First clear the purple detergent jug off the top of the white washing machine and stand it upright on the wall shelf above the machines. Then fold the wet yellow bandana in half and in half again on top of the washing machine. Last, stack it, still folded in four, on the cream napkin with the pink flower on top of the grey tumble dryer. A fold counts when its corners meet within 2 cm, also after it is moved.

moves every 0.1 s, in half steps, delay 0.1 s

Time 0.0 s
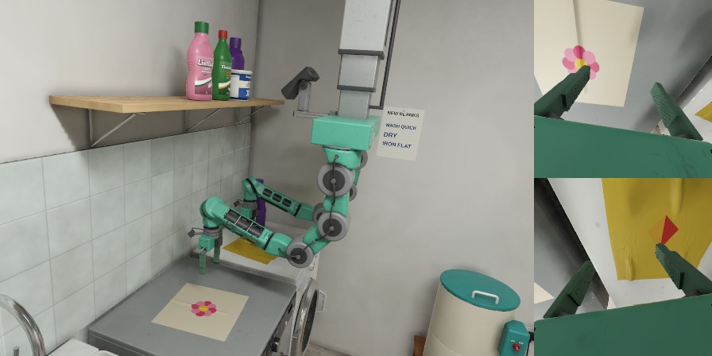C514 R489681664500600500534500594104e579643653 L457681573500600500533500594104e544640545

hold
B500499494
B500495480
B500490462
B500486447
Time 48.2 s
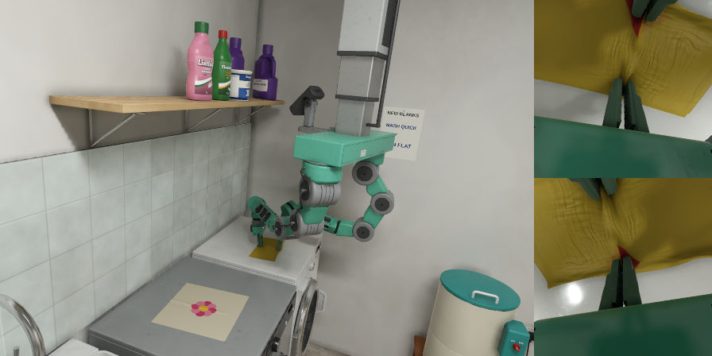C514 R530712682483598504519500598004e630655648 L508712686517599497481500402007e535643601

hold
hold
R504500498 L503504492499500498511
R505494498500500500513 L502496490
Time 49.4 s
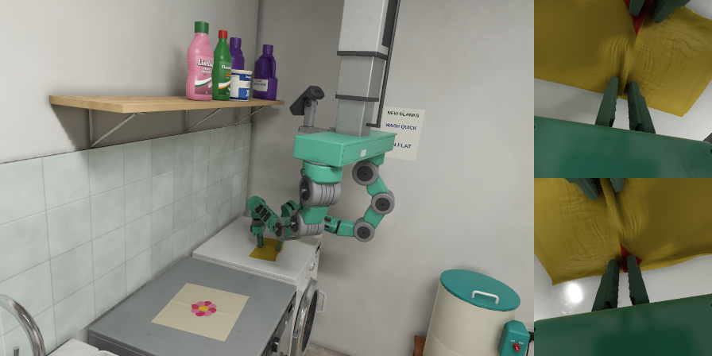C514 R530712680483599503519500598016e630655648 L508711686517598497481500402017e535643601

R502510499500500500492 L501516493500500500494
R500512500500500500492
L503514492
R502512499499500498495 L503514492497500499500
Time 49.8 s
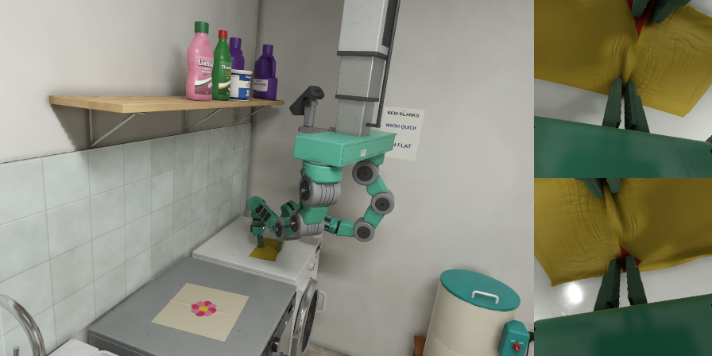C514 R530712680483598504519500598013e630655648 L508712686517599498481501402008e535643600

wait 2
R505510496
hold
L503512492
L502504495
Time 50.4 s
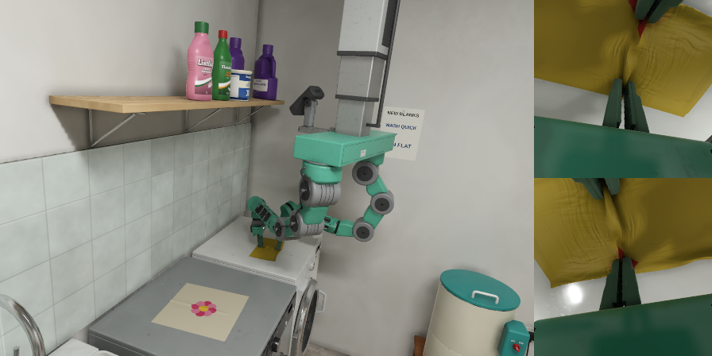C514 R529712681483599503519500598003e630655648 L508712686517599497481501402007e535643601

L501496497497500499514
L502494499
hold
hold
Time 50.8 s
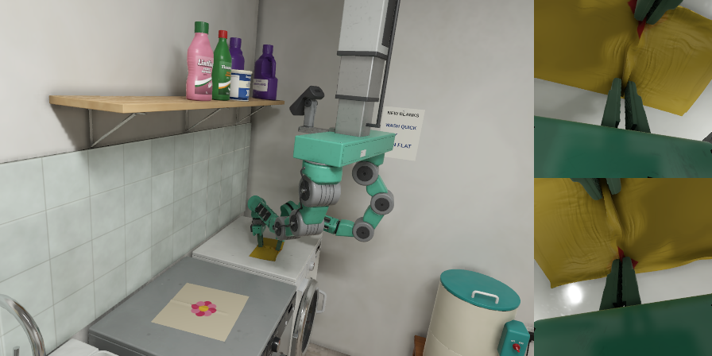C514 R529712681483599504519500598003e630655648 L509711686517598496481500402011e535643601

hold
hold
L500500500
L502500504
L501498508
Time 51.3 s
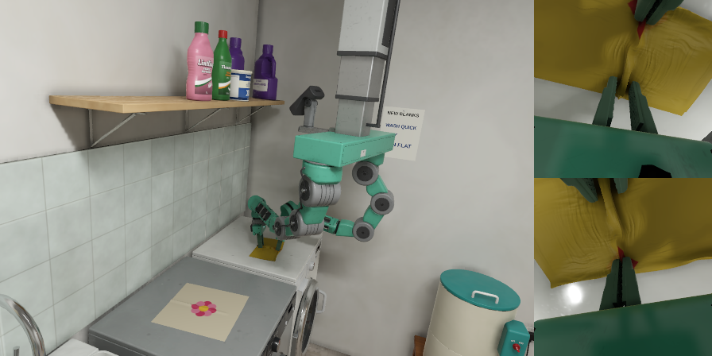C514 R529712681483599504519500598003e630655648 L509711686517598496481500402021e535642601

L503502507
L501506502
L501510497
L501512497500500500490
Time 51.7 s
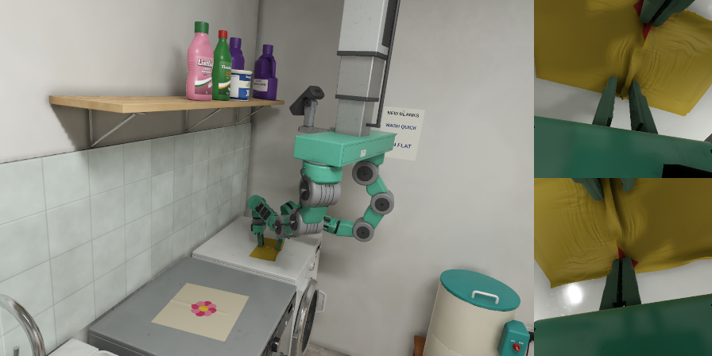C514 R529712681483599504519500598003e630655648 L509711688517598496481500402021e534641603

L501512497500500500490
L501514497500500500490
hold
L502516495500500500491
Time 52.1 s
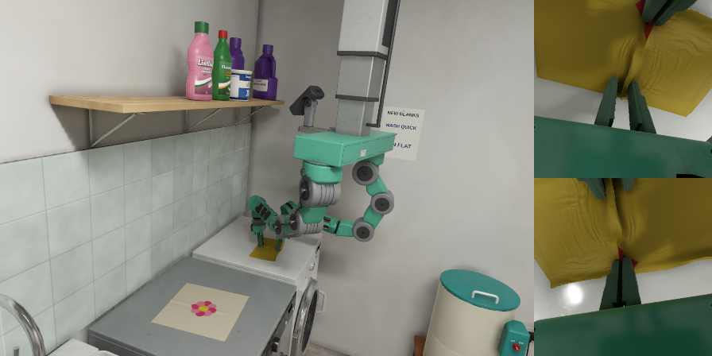C514 R529712681483599504519500598003e630655648 L509711688517598497481500402016e534641603

L503514492500500500494
L504514494497500499495
L504514494497500499500
hold
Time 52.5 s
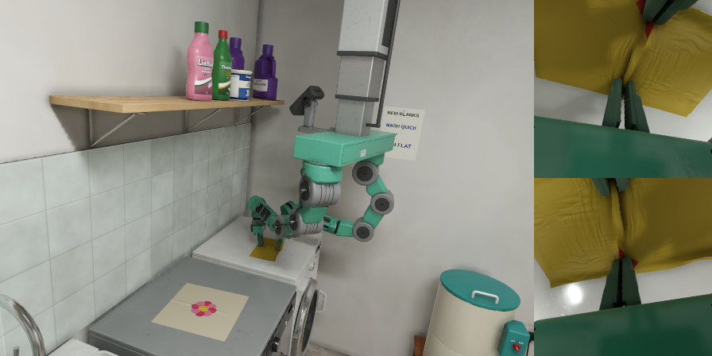C514 R529712681483599504519500598003e630655648 L509712688517598497481500402007e534642603

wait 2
L505502496
L504494498499500498513
L502492499
L500494500
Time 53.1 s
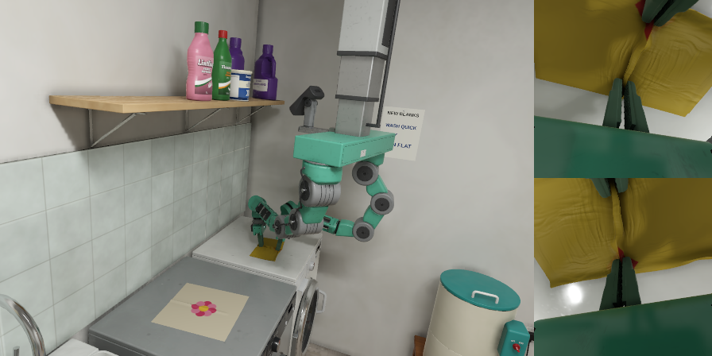C514 R529712681483599504519500598003e630655648 L509712688517598496481500402007e534642603

hold
hold
hold
L500500500
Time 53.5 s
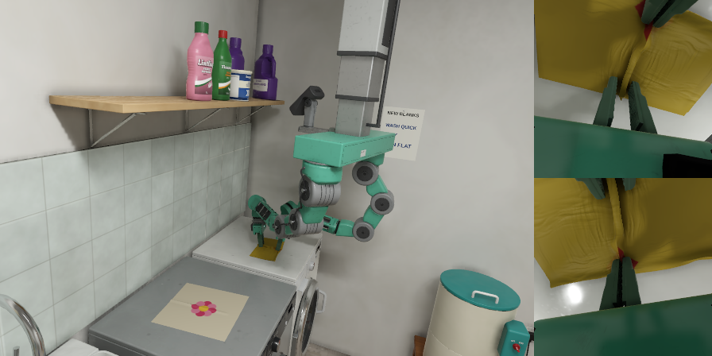C514 R529712681483599504519500598003e630655648 L509711688517598497481500402020e534641603

L491500500500500504500
L481500502501500508500
L475500503502500510500
L472500502502500510500
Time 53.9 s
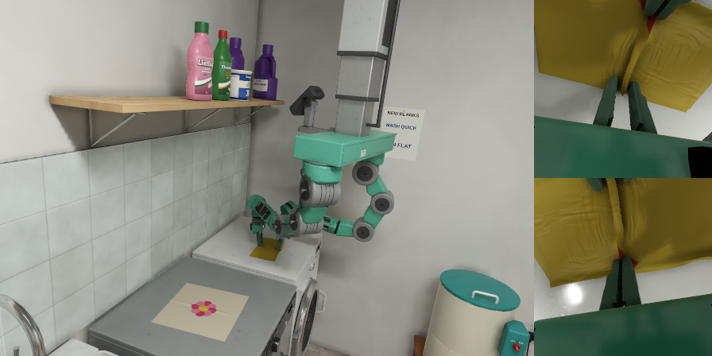C514 R529712681483598504519500598003e630655648 L507711689514599497481500402020e534641603

L474500501502500510500
L478500501501500508500
L487502501501500506500
hold
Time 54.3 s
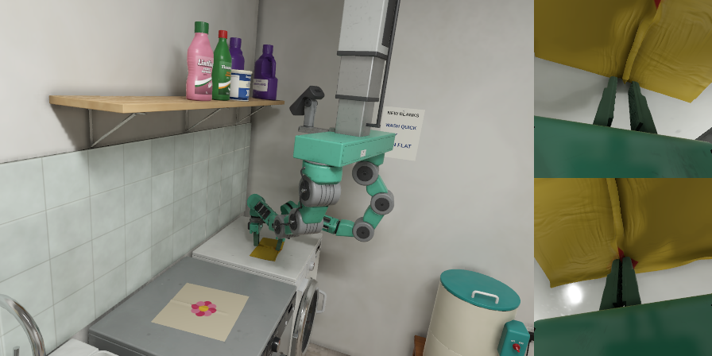C514 R529712681483598504519500598003e630655648 L501710689508600499481500402020e534641603

hold
L501500497
hold
L504504498
L505510498500500500493
L505512498
